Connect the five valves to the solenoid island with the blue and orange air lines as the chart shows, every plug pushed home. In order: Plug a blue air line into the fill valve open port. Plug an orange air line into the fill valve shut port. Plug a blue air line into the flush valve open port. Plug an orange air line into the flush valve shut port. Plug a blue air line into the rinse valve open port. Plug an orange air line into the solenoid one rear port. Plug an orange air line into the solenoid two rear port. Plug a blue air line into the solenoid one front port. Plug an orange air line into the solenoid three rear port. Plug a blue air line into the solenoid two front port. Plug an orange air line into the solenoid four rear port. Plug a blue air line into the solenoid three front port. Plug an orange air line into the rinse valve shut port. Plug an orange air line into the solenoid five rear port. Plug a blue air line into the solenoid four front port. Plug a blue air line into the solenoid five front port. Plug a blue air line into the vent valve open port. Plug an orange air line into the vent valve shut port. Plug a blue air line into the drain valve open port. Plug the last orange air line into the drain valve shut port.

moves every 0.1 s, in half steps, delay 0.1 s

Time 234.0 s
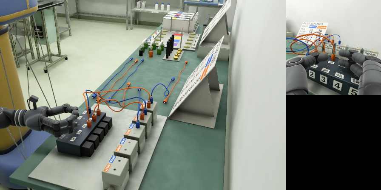C530 R439633440600503503504496400025t500476659i515523660m485524660e284540427

R485414535492496536500
R500418538486496542500
R510426540481494545500
R513436541476488543500
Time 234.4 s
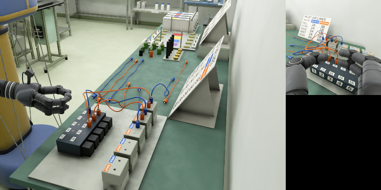C530 R437617447596529503506490401025t500476659i515523660m485523660e272518426

R516444542473484542500
R518454545470482541500
R521462550467480541500
R522468554466476541500
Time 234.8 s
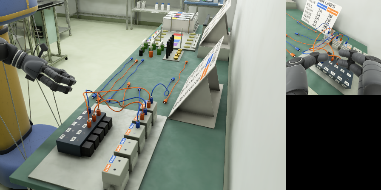C530 R440608455583556504522474406025t500476659i515523660m485523660e273515425

R523474556467472543500
R526480556468468542500e617526493
R528484560471466543500
R529486566471464548500
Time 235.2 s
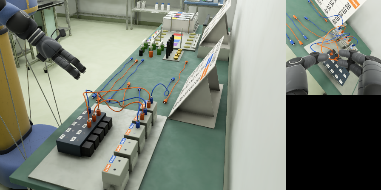C530 R444604466563577503549464420025t500476659i515523660m485523660e294520424

R532490567475464546500
R532496567479468545500
R528498564484472541500
R523500556489478534500e636496533
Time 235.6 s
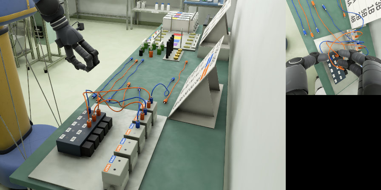C530 R450603479536593502577472443025t500476659i515523660m485523660e328523427

R517504548493482529500e610488531
R516504546494484526500e601472531
R522508552496484525500e607452537
R529520571495482528500e623438551
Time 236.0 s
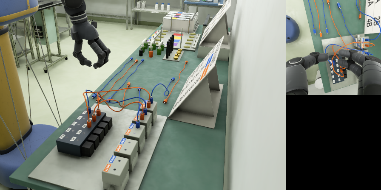C530 R453605488516599501588486455025t500476659i515523660m485523660e351516434

R534536584495478528500e638438566
R534560584496476518500
R527584574499478507500
R513604552501484502500
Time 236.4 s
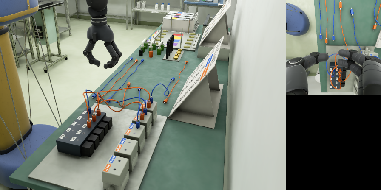C530 R461616505500600500595500470025t500476659i515523660m485523660e374512446

R507604535499490498500e551464536
R505594522e547450531
R504578516501498497500e530488522
R499560510e508530507
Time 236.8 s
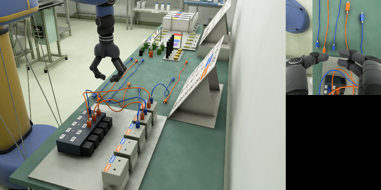C530 R463637511499600499597501477025t500476659i515523660m485523660e384510452

R498530501e497522499
R496520500
R498508501
R497506504
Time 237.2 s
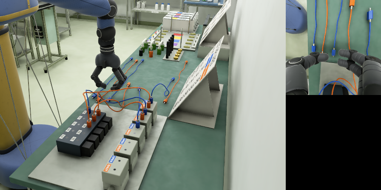C530 R463644511500600500597500477025t500476659i515523660m485523660e384513453

hold
R499498503
hold
hold
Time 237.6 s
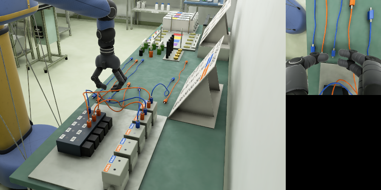C530 R463645512500600500597500477025t500476659i515523660m485523660e383513452

hold
R499516503i500499500m500499500
R501536502t500503498i500497498m500497499
R501542502497502499500t500501499i500498499m500499499
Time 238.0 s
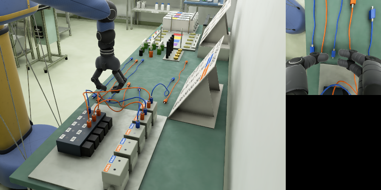C530 R463649511500600500597500477023t500476658i515522660m485522660e384516453

R501536502t500503499i500497499m500497499
R497528504t500500501i500500501m500501501
R496520502i500501501m500501501
R496510502
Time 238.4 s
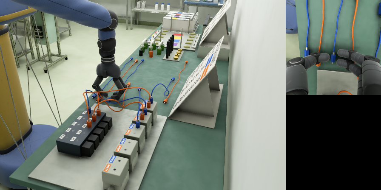C530 R463656511500600499597500476021t500478658i515521660m485521660e385520454

R499506503e504502503
R499500503
hold
hold
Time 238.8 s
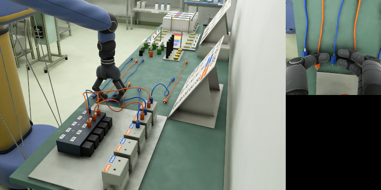C530 R463657511500600499597500476021t500477658i515521660m485521660e386520455

Rt500504500i500496500m500496500
Rt500505500i500495500m500495500
Ri500495500m500495500
Rt500503500i500495500m500495500
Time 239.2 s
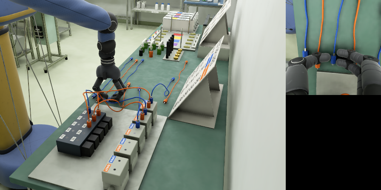C530 R463657511500600499597499476013t500482658i515517660m485517660e386520455

Rt500503500i500495500m500495500
Rt500503500i500495500m500495500
Rt500503500i500495500m500495500
Rt500499500i500495500m500501500
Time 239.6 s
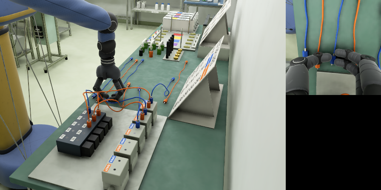C530 R463657511500600499597499476006t500484659i515511660m485513661e386520455

Rt500500499i500499499m500499499
Rt500507496i500495497m500493497
Rm500493497
R499492503i500496498
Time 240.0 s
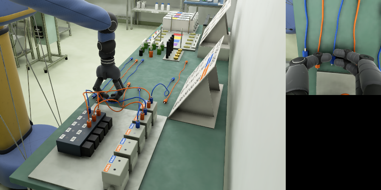C530 R463657511500600499597500476004t500484659i515510660m485512660e386520455

R499484503
R499476503t500508496i500495497m500493497
R499470503
R498474501
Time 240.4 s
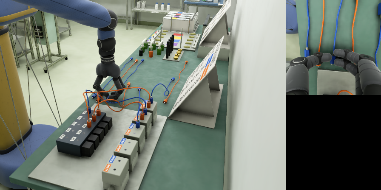C530 R463653511501600499597499476004t500485659i515510660m485513661e385518454

R496480502t500509495i500494497m500491496
R497488504
Rt500510494i500493496
Rt500511494i500492496m500490495
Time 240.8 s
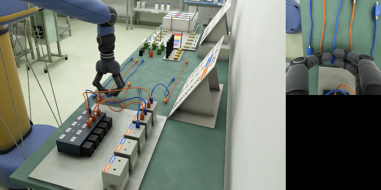C530 R463651511501600499597499476004t500485659i515510660m485513661e384517453

hold
hold
R496474497t500512493i500491495m500489494
R494448494501500497500e482472485
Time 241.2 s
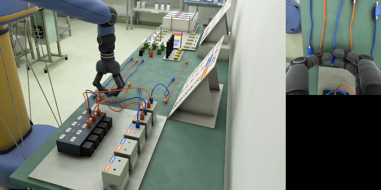C530 R463649511500600499597500476003t500485659i515509660m485513661e384516453

R493422488t500513492i500491494m500488493e474460478
R490406482502500495500e463454470
R486394474501502490500
R483386461501506486500t500514491i500490494m500486493e426446452
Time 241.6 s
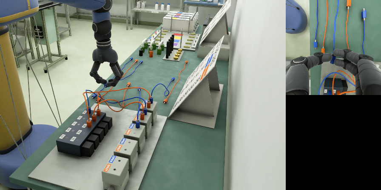C530 R461630507506600500597494475003t500485659i515509660m485513661e375506446

R472404445504512482500e403452443
R467418431507518476500e372470433
R464440426510524472500t500516490i500489493m500485492e356498433
R464456426512526471500e351516440
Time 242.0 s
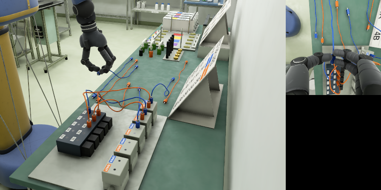C530 R455613493523597503591479463003t500485659i515508660m485513661e349499433

R465468428514530472500e350524450
R467476431518532470500t500517489i500487492m500484491e345534457
R468480438521534468500e345534466
R468486438527538465500
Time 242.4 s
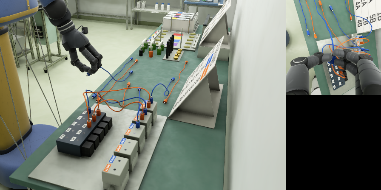C530 R449607478545589506573467440003t500485659i515508660m485513661e317504424

R468494438532540462500t500518488i500486492m500483491
R469498439537540459500
R470502441541540457500
R471508447542534456500
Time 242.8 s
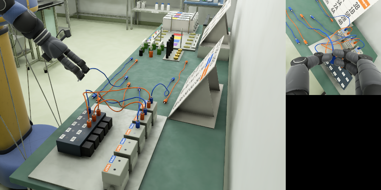C530 R443607465569572509542470414002t500485659i515508660m485513661e285511423

R474512453542528456500t500519487i500486491m500482490
R476518456540522456500
R477526458537516455500
R477536462531512456500
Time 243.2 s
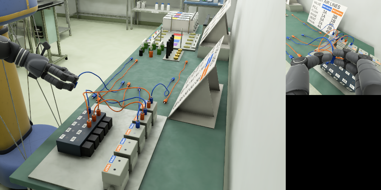C530 R439610455589545512519488403002t500485659i515507660m485512661e271513426

R476548468524508455500
R475560475517504456500
R483576486511502462500e602566495
R496588500507500467500
